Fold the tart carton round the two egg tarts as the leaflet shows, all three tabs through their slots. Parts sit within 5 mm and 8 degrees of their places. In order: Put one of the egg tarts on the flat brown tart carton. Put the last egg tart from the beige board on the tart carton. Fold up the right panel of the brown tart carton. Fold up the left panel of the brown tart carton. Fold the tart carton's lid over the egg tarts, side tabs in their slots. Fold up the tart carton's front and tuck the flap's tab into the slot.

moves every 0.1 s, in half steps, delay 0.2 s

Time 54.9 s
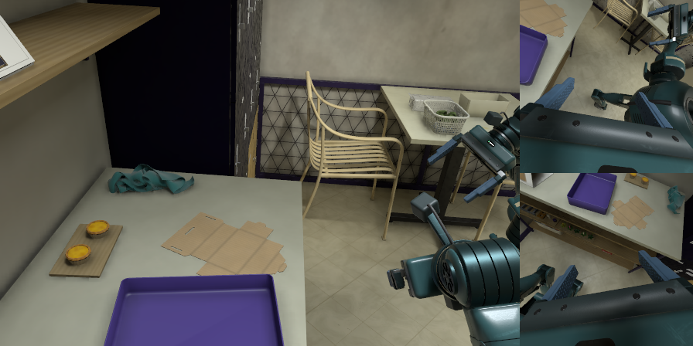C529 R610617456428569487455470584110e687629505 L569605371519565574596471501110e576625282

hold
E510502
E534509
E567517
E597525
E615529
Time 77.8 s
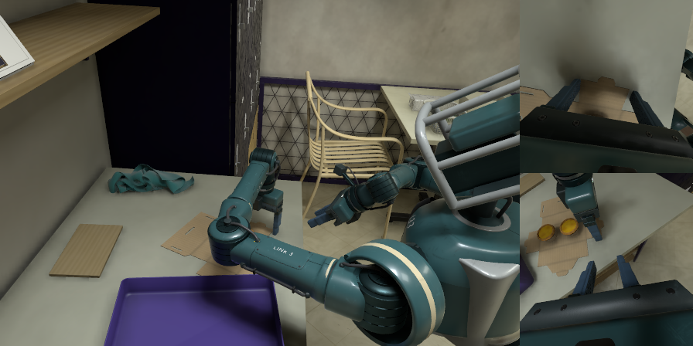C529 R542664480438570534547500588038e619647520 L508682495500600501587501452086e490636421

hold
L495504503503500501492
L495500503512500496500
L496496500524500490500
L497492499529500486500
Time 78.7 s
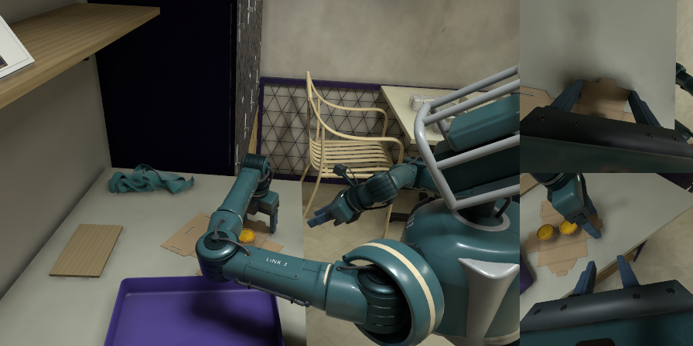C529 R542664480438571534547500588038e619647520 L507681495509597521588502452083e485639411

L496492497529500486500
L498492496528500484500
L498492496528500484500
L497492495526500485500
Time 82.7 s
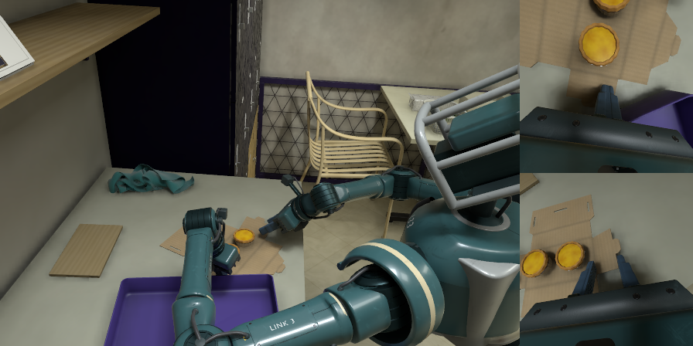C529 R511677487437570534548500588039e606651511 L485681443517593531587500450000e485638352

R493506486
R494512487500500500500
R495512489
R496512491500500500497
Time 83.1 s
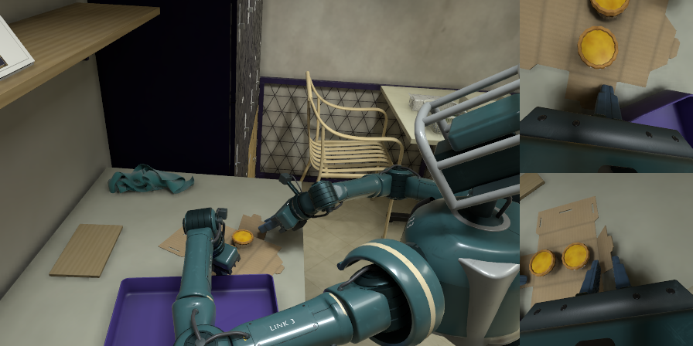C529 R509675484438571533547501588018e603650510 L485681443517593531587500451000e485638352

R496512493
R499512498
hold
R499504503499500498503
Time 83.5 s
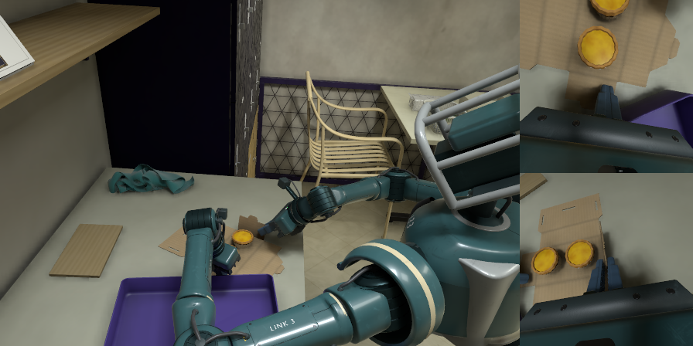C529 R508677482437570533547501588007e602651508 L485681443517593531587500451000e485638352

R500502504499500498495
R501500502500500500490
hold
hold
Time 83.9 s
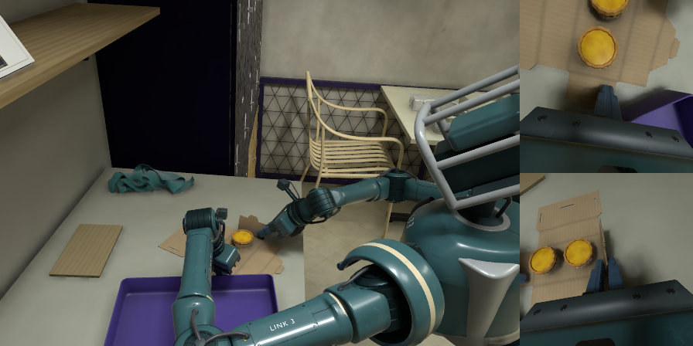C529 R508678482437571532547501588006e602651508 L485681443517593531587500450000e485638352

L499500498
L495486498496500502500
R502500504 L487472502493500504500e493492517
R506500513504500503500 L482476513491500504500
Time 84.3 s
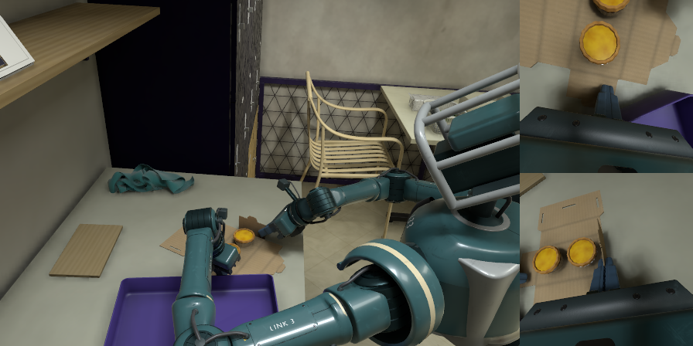C529 R508678482437571532547501588001e602651508 L485681443517594531587500450000e485638352

R512498521504500504500 L478488522489500505500
R515498526504500507500 L476498528489500505500
R516500528504500507500 L474502529490500507500
R515500526504500507500 L474506529490500507500
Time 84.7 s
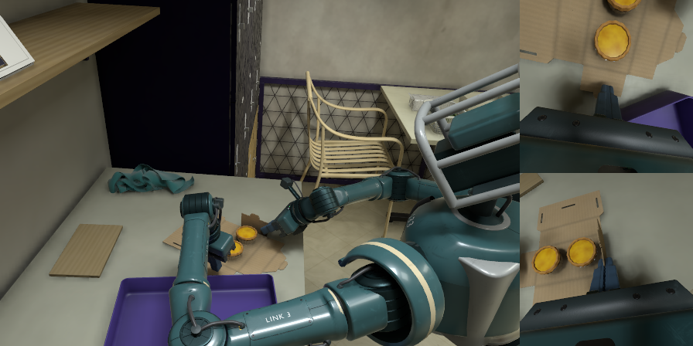C529 R510678485436569534547501588001e604651510 L481677447514596524587500450000e482638359

R515498526504500507500 L476504528489500505500
R516498528504500507500 L485502519493500504500
R515500526505500506500
R509500513
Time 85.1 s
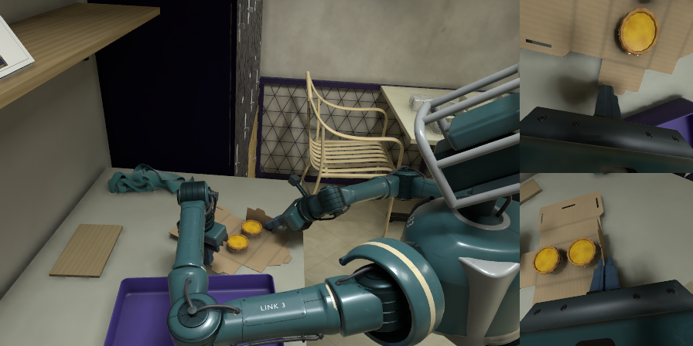C529 R514677491432565535547501588001e611653514 L476677453510598516587499450000e480639370

hold
hold
L501516502501498515500
L500528504500498527500
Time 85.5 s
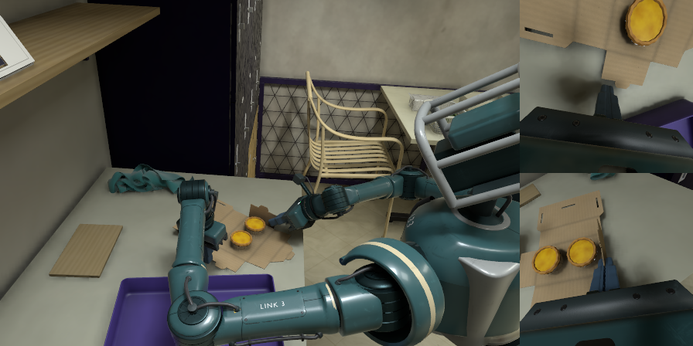C529 R515677494431563536547501588001e615653516 L475677453509598516587500450000e480639371

L504520509501498520500
L507506514503500505500
L508492512509502496500
L507480510519502488500
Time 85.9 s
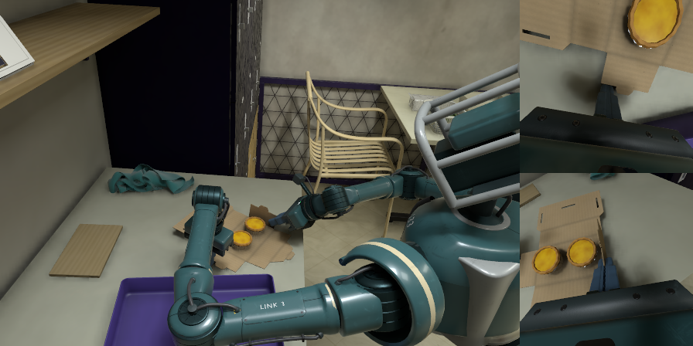C529 R515677494431563536547501588001e615653516 L476681454496598517587512452000e480640371

L512472512526504485500
L516468519530504483500
L520468528530504483500
L524472535529504486500
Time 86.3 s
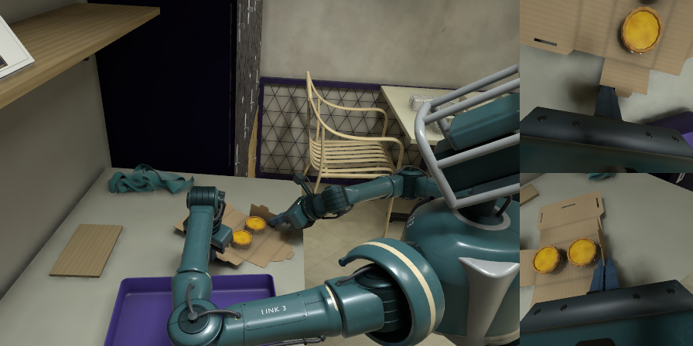C529 R516677494432563537548500588001e615653516 L478677457505595531587511452000e480640367

L526480543522504489500
L519486548513502491500
L477482549501500497500
L435478545490500503540
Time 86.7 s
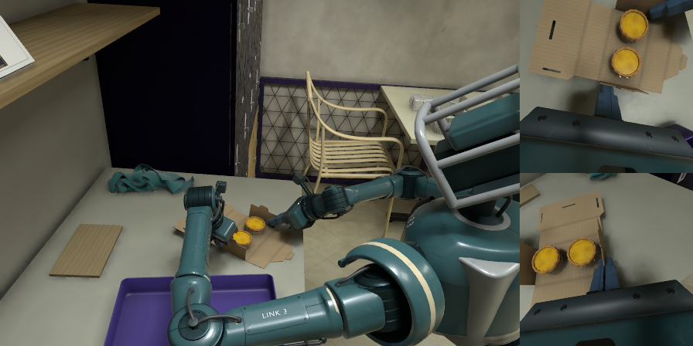C529 R515677494431563537547500588001e615653516 L483671465515587547587512451000e481641365

L437482562483498502540
L459490585479498499540
L480496599477500498540
L491500598479500497540
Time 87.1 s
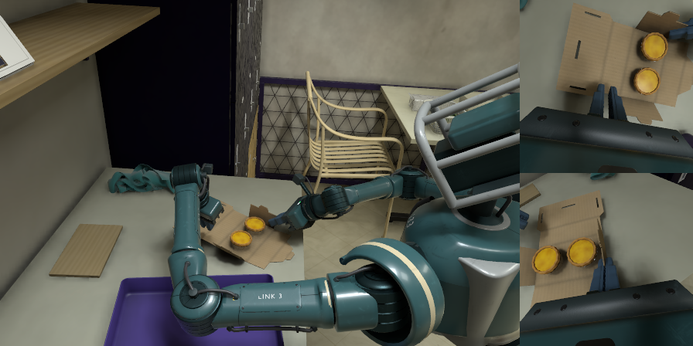C529 R515677493431563537547500588001e615653516 L472667478515590540587507451014e479641382

L495500580481500498540
L496500560487498500540
L496500551488498499535
L496500546490500498500
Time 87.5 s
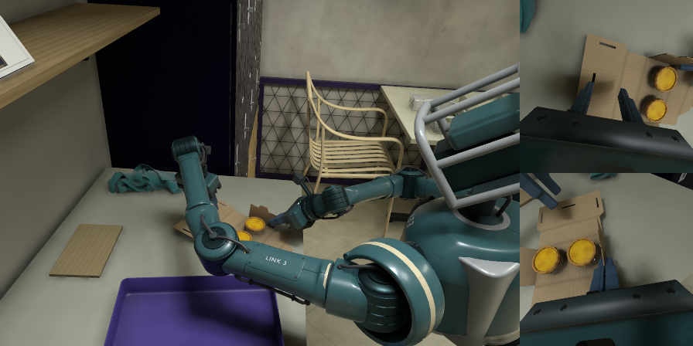C529 R515677494431563536547501588001e615653516 L470667497518595526587497450050e485635413

L500500527494500501500
L499500507
hold
hold
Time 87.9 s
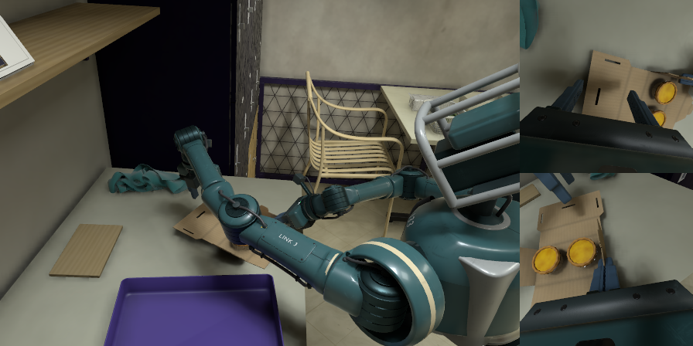C529 R515677494431563536547501588001e615653516 L470667505518596520587494451080e495628429

L500518500
L497538499
L499544498501500502500
L502536499
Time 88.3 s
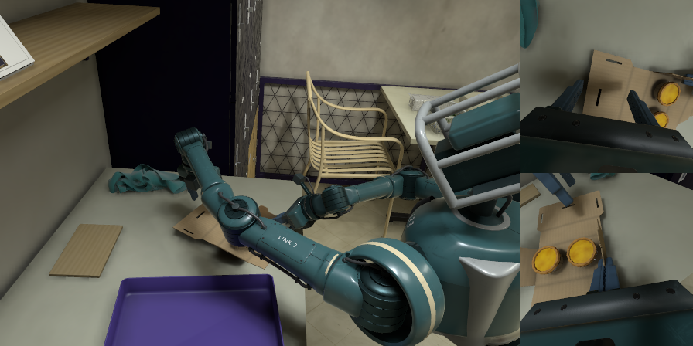C529 R515677494431563536547501588001e615653516 L470670505518596520587494451080e495629429

L508522494
L512508492
L510492493
L509480496
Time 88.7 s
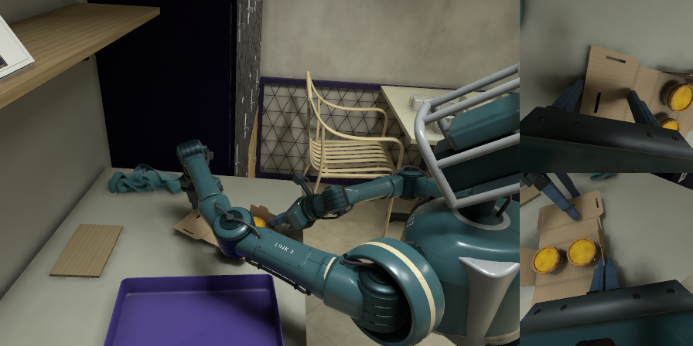C529 R515677494431563536547501588001e615653516 L471676504517596521587495451080e493634426

L510476497499500498500
R497500504500500500500 L512472496
R497500504498500496500 L522458489
R496500504496500491500 L531446482
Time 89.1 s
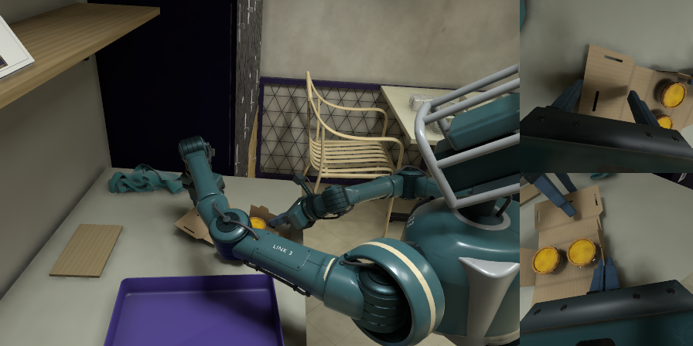C529 R516677493431563536547500588001e615653516 L472672503516596521588496452081e491634423

R493502504495500489500 L543442474501502502500
R493502504493502490500 L553444467503502505500
L558450460503502505500
R497500504499500498500 L557462456502500504500
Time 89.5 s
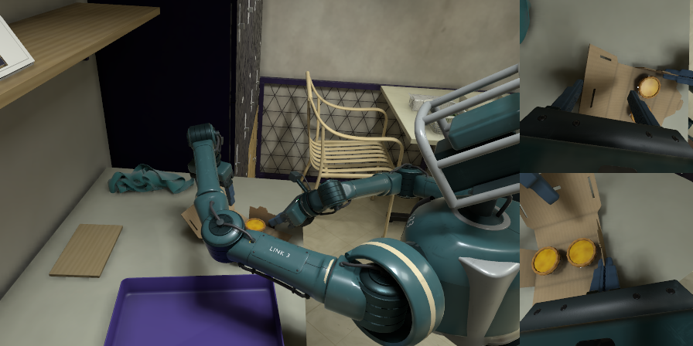C529 R515678494436570533547500588001e613652515 L479661499514596522587498452081e488631418

L543488447503500501500
L525516438504502498507
L510532435505504497500
R500500500 L506536435506508499500
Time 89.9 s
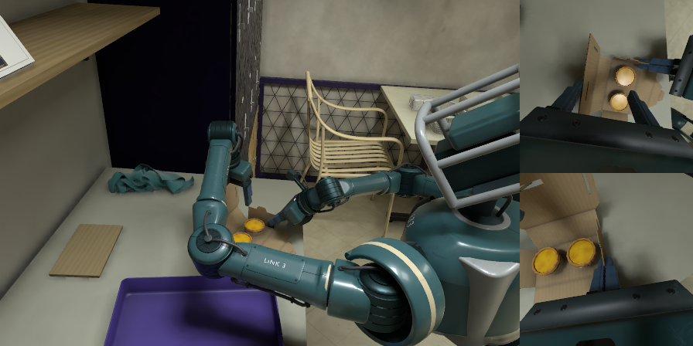C529 R515678494437571532546501589001e612651515 L490655488511596525587503451082e483631407

L507526437507516505500
L508514440511522513500
L503508447513530518500
L496508455513536522500
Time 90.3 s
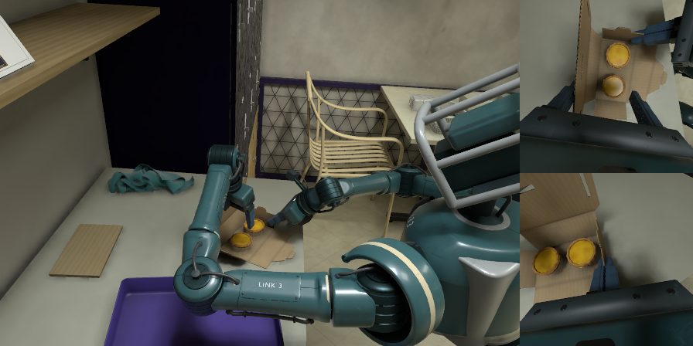C529 R515678494437571532546501589001e612651515 L491661474511595530582508444088e479637390

L491508464514540524500
L490508467515540526500
L490508471516540528500
L490508476516542528500
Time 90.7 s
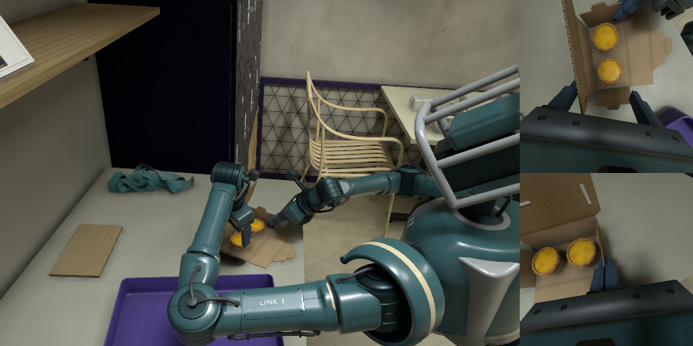C529 R515678494437571532547501589001e612651515 L490663464504592539561529426088e479638374

L489508483517542525500
L489506487517542525500
L490506489516542528500
L490506489515538526500
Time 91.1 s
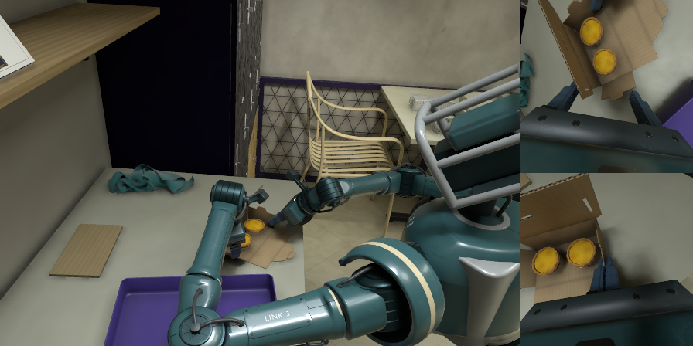C529 R515678494437571532547501589001e612651515 L488665460499586551527549417088e482638361

L494504492510522515500
L498502496503508505500
hold
hold
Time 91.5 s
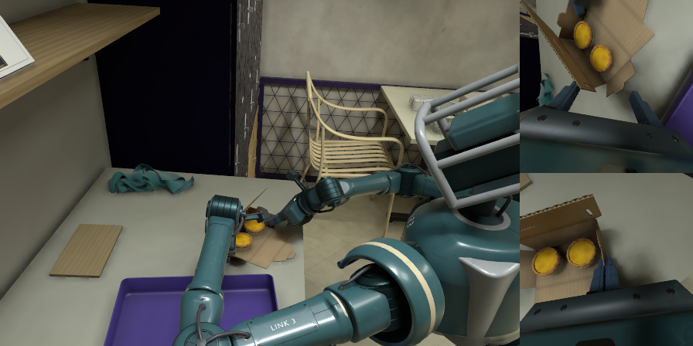C529 R515678494437571532546501589001e612651515 L487666458498581559501559419088e484636352

L511514499496496497500
L523524502496494496494
L525520514496496496500
L520506526496498497485e487504533
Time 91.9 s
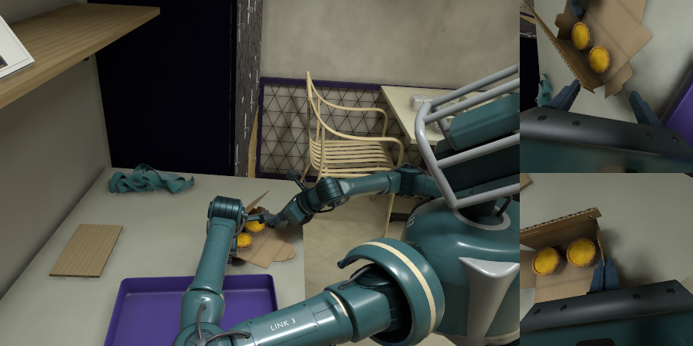C529 R515678494437571532546501589001e612651515 L488667458498582558503558418088e484636352

Re496492502 L512498525e490502529
L507492519500500500487
L505494511
L504496507500500500490
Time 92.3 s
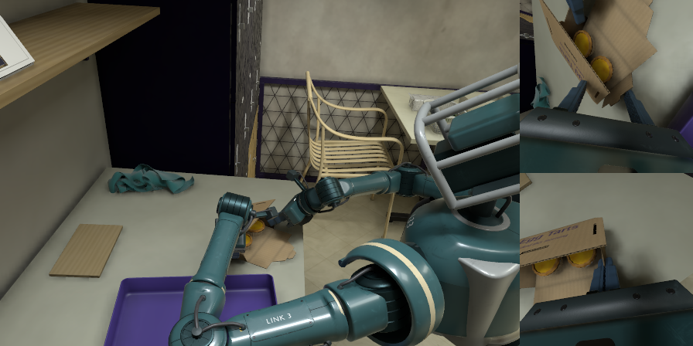C529 R515678494437571532546501589001e612650515 L492668462498583556505556418065e483638358

L504498507
L502498508
hold
hold
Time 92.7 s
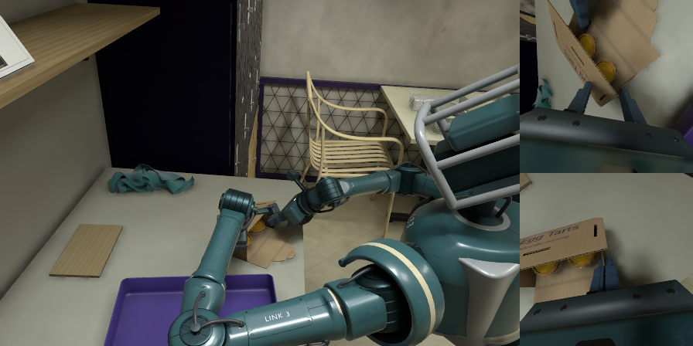C529 R515678494437571532547501589001e612650516 L493667464498582557505557418051e482638360

L500500500
hold
hold
L499504503501502502500
L500506504502502504500
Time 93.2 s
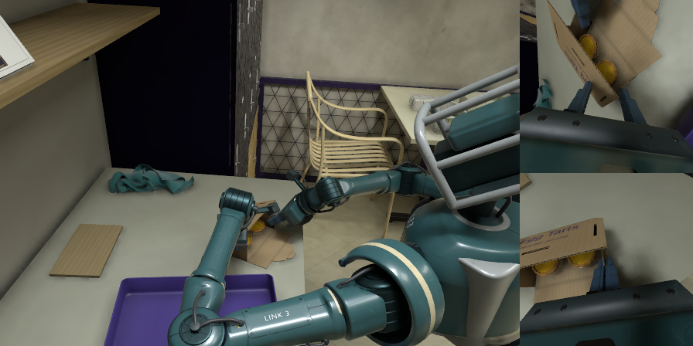C529 R515678494437571532547501588001e612650516 L493667465498582557505557418051e482638361

L502510504
L503514501
L502516499500502500500
L502514499
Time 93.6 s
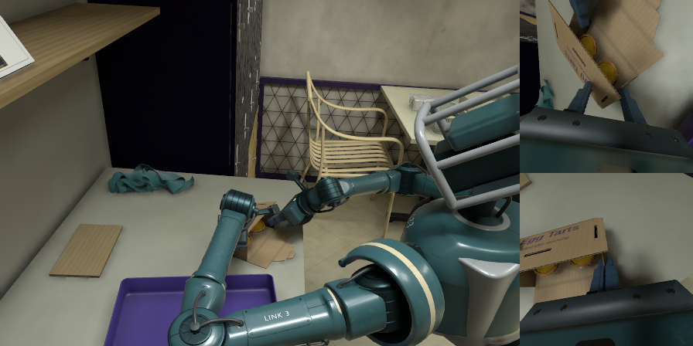C529 R515678494437571532547501588001e612650515 L493668465498582558503558418051e482639361

L500514500
L498516501
L498518501
L496518502
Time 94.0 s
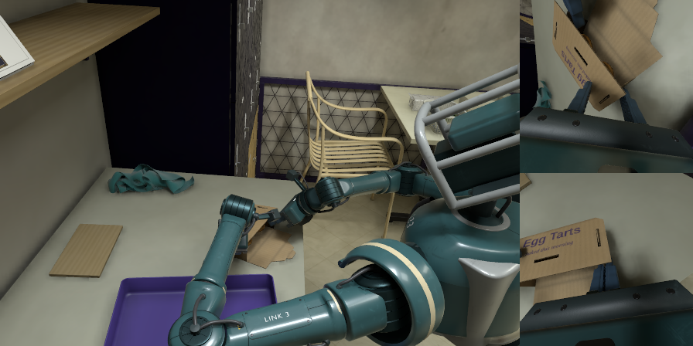C529 R515678494437571532547501588001e612650515 L493671465498582558502558418051e482639360

L495512503
L494510501
hold
hold
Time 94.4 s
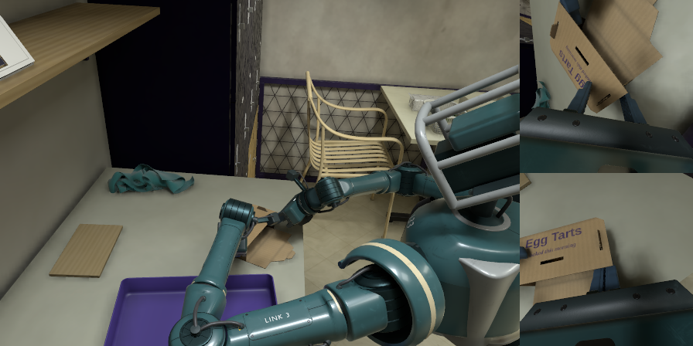C529 R515678494438571533547501588001e612650515 L493673465498581559502559419052e482640360

R500500500500500500515 L496498500494502501500
R504498498500500500513 L495490498488508504500
R523490488 L494484492479518506500
R543482474497500499487 L496480487468528507500
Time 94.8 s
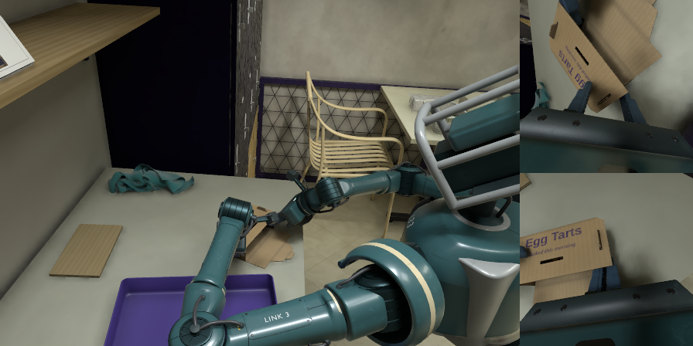C529 R515678494437571533547501588009e612650515 L492673465499583556500556417051e482640360

R541484462483496493500 L497484490462532508500
R531494454468492485500 L498490496462532510500
R523500451459488480500 L497492499462532510500
R516502447454486480500 L497492499462532510460
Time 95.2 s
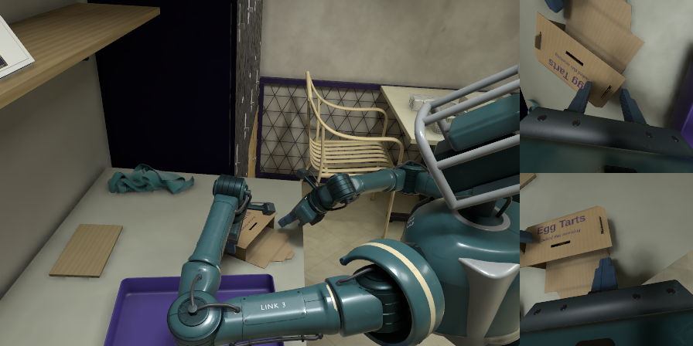C529 R523675487440576525545507589000e615650517 L491669463503594535479535409051e480639370

R514502446452486479500 L498496501462530510460
R514500446454486478500 L498502501466526508460e502476559
R515498448454486478500 L500502500480516505461
R515498445452488479500
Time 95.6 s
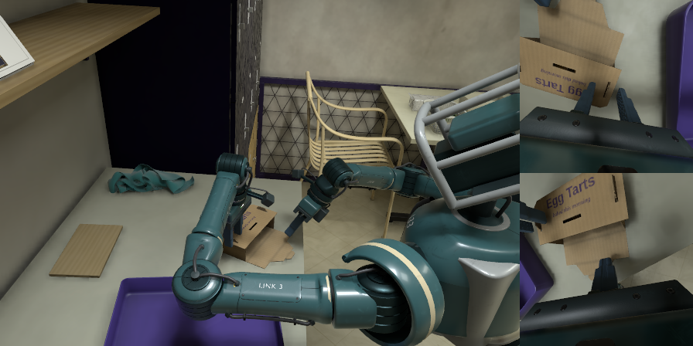C529 R526675476452587491539531587000e615652516 L490668463501600506456506411035e479636387

R516496447452488479500
R516494452456488479500
R510496471473492486500
R502500490
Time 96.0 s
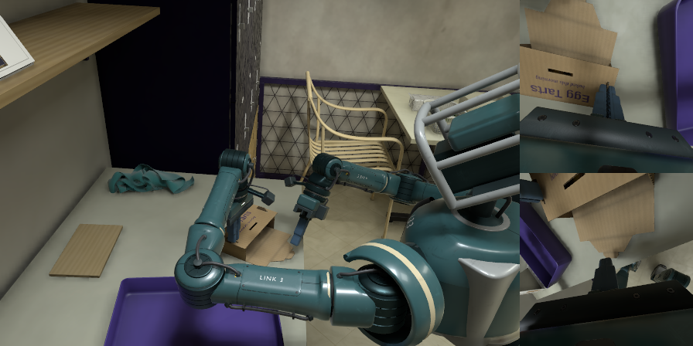C529 R530674464469584456538554575000e612657513 L490668463499600501452500413002e479633391

L498500501498500496500
L496500502497500495500e500488504
L496500502497500495500e500486504
L498500501497500495500e500490504
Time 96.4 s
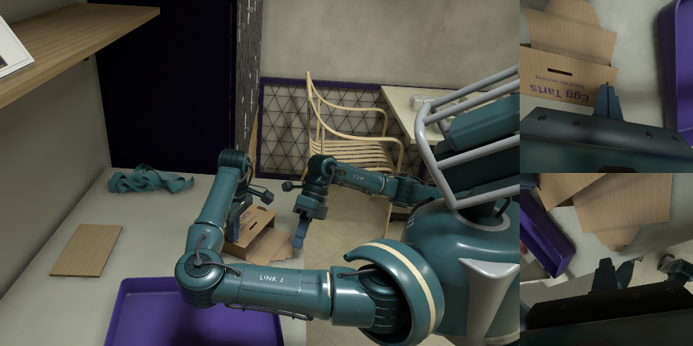C529 R531673462473582449539558572000e611658512 L490668463501600500452501412001e479634391

L498500501
hold
hold
R506516499
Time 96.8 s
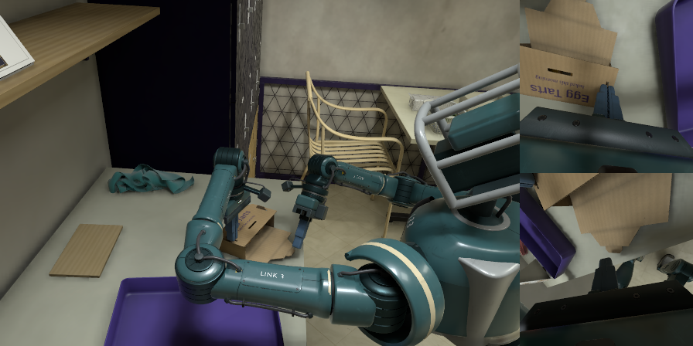C529 R531673462473582449539558572000e611658512 L490668463504600499452501412001e479631391

R511528499502498499500
R505528502
R497520504
R492512506
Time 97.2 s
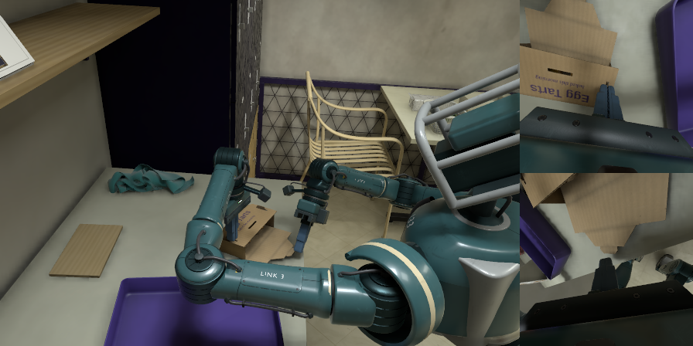C529 R532677462474582449538557573000e612660512 L490668463504600499452501412001e479631391

R489504505
R493494504 L502504499501500502500
R496488502 L505506497502502504500
R498486501 L505506497502502504500
